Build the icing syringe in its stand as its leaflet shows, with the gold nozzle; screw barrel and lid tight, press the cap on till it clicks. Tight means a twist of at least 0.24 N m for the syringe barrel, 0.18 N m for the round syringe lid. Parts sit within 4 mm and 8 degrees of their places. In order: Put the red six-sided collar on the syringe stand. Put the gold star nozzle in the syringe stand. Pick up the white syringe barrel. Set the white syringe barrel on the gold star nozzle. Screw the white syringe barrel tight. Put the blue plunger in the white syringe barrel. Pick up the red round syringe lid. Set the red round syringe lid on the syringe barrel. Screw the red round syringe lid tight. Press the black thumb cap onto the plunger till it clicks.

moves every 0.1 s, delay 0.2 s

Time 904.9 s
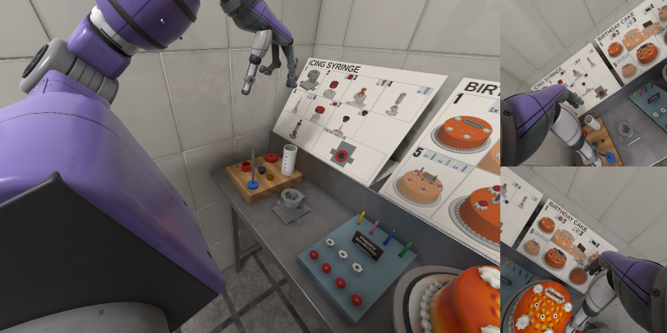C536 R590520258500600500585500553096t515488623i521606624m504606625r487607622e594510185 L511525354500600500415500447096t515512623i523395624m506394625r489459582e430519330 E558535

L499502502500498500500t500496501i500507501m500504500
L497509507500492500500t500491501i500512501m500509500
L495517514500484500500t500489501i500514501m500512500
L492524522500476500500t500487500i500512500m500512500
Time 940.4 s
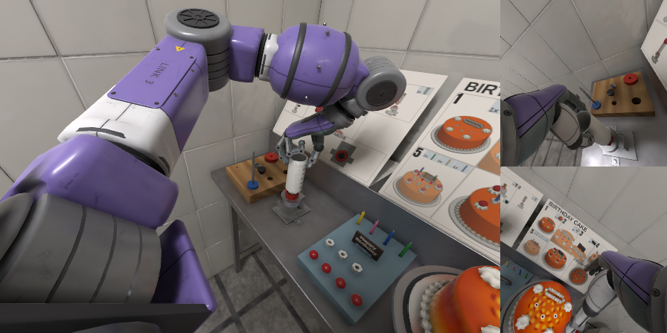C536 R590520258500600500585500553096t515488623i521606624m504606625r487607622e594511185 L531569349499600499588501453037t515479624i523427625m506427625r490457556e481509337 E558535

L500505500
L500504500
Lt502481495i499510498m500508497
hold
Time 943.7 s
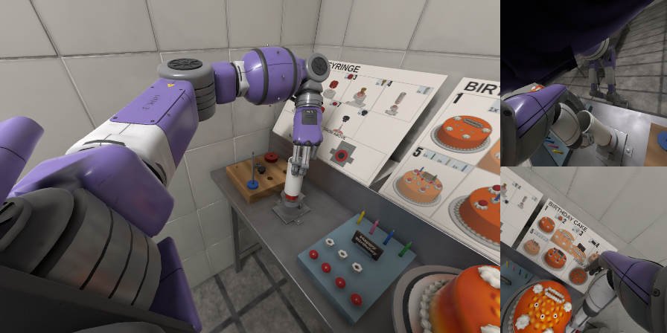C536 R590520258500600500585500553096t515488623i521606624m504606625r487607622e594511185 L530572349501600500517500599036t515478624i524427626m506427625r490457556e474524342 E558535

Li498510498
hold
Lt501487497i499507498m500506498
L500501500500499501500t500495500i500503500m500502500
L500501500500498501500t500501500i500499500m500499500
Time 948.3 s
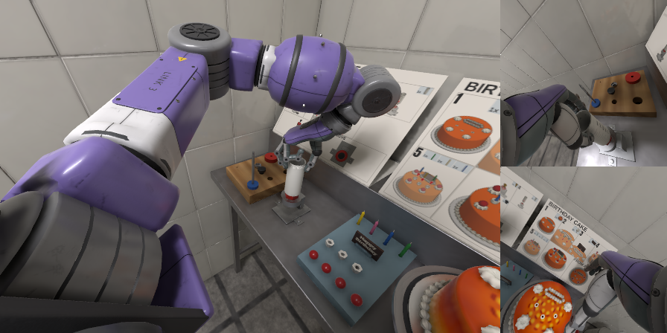C536 R590520258500600500585500553096t515488623i521606624m504606625r487607622e594511185 L530572349500600500589500454035t515477624i524427625m506427624r490460563e480513338 E558535

L499500499500551500500t501476493i499514497m500512497
L499500500500551500500t501480495i499512498m500510498r500499497e456521505
L499500500500551500500t500483496i499510498m501509498
L499501500500551500500t500485497i499509499m501508498r500499498e451532499
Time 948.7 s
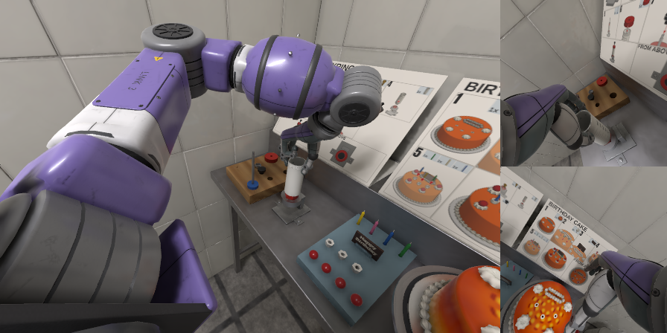C536 R590520258500600500585500553096t515488623i521606624m504606625r487607622e594511185 L530572349500600500537500407035t516477624i524426625m506427625r490459559e464516340 E558535

L500500500499551500500t500487497m500507498r500499498
L499501501499552500500m500506498
L499501501500553499500t500486497r500499499
L499500501499551499500t500485497
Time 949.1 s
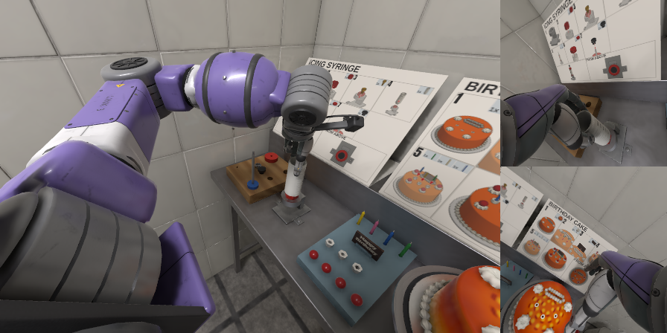C536 R590520258500600500585500553096t515488623i521606624m504606625r487607622e594511185 L530572349499600500462500407036t515479624i524427626m506427625r490458556e444528338 E558535

L499500501499551500500t500483496i498509498m500507498
L499500501499549500500m500508498
L500500501499550499500
L501500501498550499500t500481496i499510498
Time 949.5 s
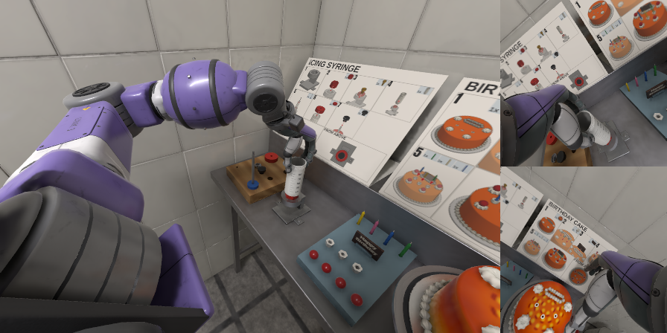C536 R590520258500600500585500553096t515488623i521606624m504606625r487607622e594511185 L530572349499600501414500450036t515479624i524427626m506427625r490457556e435534334 E558535

L501501501499551500500t500480495i499511498m500509498
L501501500499550500500
L501500500499551501500
L501500501500552501500t501482496i499510498m500508498e543485512
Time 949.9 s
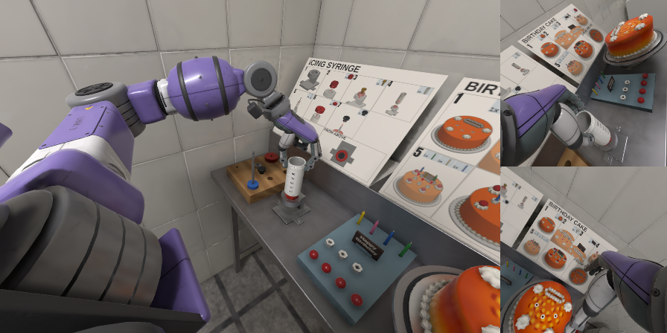C536 R590520258500600500585500553096t515488623i521606624m504606625r487607622e594511185 L530572349500600501405500530036t515478624i524427625m506427625r490457556e440532337 E558535

L501501501500552500500
L501500500500552500500
L501501499500551500500e551490505
L501501500501552501500t501483496
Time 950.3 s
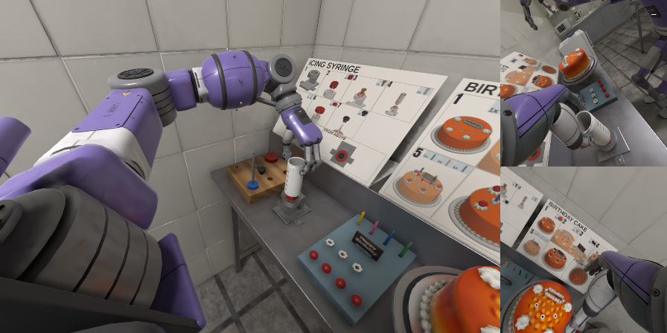C536 R590520258500600500585500553096t515488623i521606624m504606625r487607622e594511185 L530572350500600500444500583036t515478624i524427626m506427625r490457556e454528341 E558535

L501500500501545501500e540491498
L501500500500534501500
L500500500501520501500
hold
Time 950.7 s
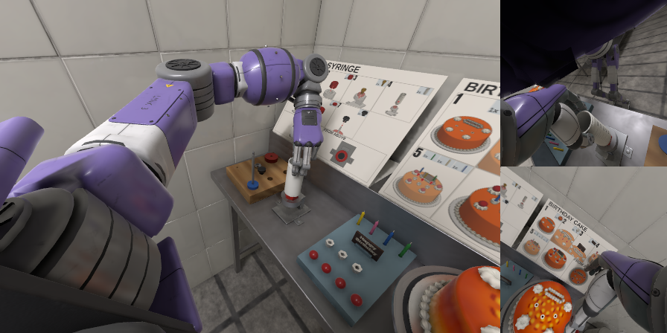C536 R590520258500600500585500553096t515488623i521606624m504606625r487607622e594511185 L530572349501600499514501599036t515479624i524427625m506427625r490457556e473524341 E558535

hold
Lt500485497i499508498m500507498
L500500501500499500500t500493499i499504499m500503499
L500500501500498500500t500501500i500499500m500499500
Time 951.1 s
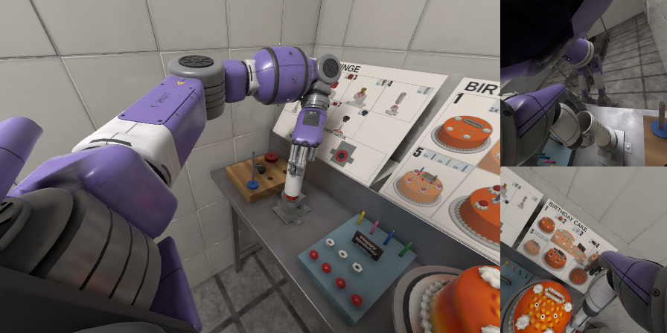C536 R590520258500600500585500553096t515488623i521606624m504606625r487607622e594511185 L531572349500600500531500595036t515479624i524427625m506427625r490457556e477523341 E558535

L500501500500496500500t500501500
L500501500500488500500t500501500i500498500m500498500
L500500500500476500500t500502500i500498500m500498500
L499500501500461500500t500504500i500496500m500496500e467502501
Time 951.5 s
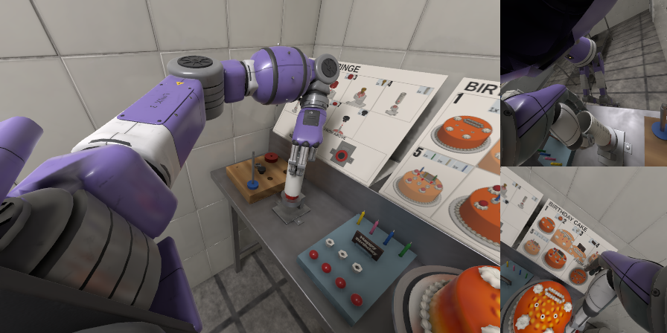C536 R590520258500600500585500553096t515488623i521606624m504606625r487607622e594511185 L531572349500600500526500597040t515481624i524425625m506426625r490457556e477524341 E558535

L499500501500450500500t500508500i500493500m500492500r500502504
L499500500500444499500m500494500r500503506
L498499500500444499500r500502508
L498499500500443499500
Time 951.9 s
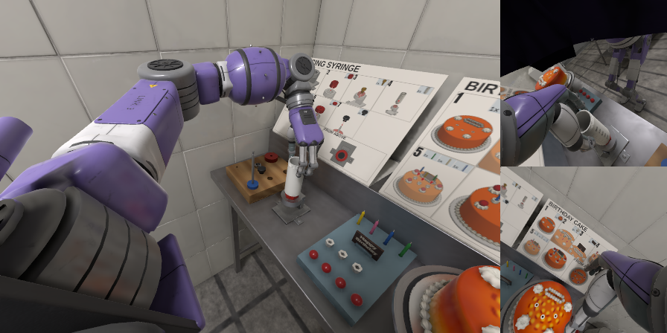C536 R590520258500600500585500553096t515488623i521606624m504606625r487607622e594511185 L530572350499600501457499590053t515487625i524419625m506419625r490459559e459526341 E558535

L499499500500444499500r500500504
L500499499500446499500
L500500499500448499500r500500502
L500500499500450499500
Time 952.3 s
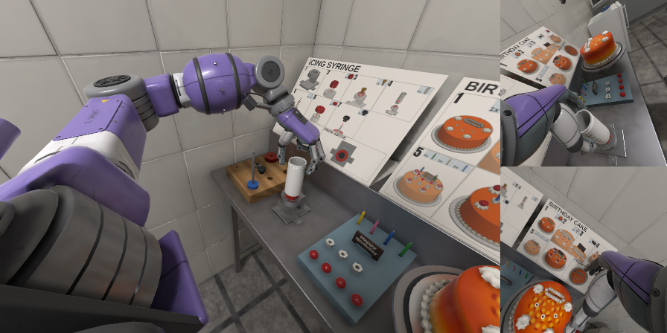C536 R590520258500600500585500553096t515488623i521606624m504606625r487607622e594511185 L530572350499600500404499529056t515489624i524417625m506418625r490460565e439532336 E558535

L500500499500451499500
L500499499500451499500
L500499498500450500500
L501500499500448500500
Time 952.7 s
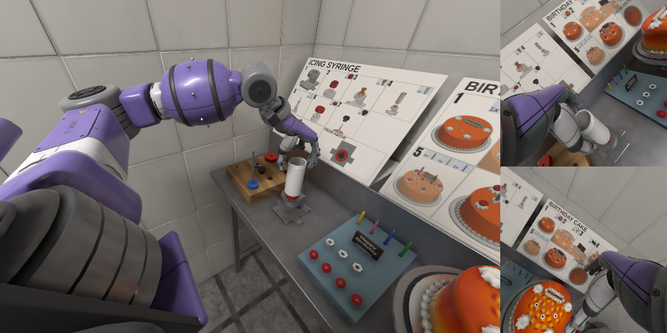C536 R590520258500600500585500553096t515488623i521606624m504606625r487607622e594511185 L530572349500600500410499457056t515489624i524417625m506418625r490460566e434534334 E558535

Re500500501 L501501500501446500500e534483513
L501500500501445500500
L501499500500443501500e554474512
Re499497497 L501501499500442501500
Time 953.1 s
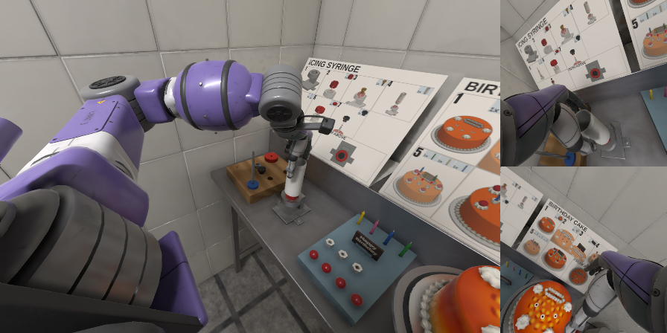C536 R590520258500600500585500553096t515488623i521606624m504606625r487607622e594511185 L530572349501600500457500410056t515489624i524417625m506418625r490460566e441531337 E558535

L501499500500442502500
L501500499500443502500e553477499
L501500499500444502500e545476495
L500499500500447501500e537479493
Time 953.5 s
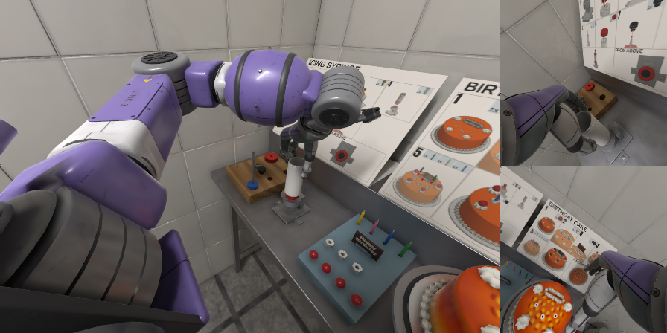C536 R590520258500600500585500553096t515488623i521606624m504606625r487607622e594510185 L530572349501600499538499408056t515489624i524417625m506418625r490460566e464522341 E558535

L500499500500458501500e527484493
L500499500500473501500
L500499500500486500500
hold
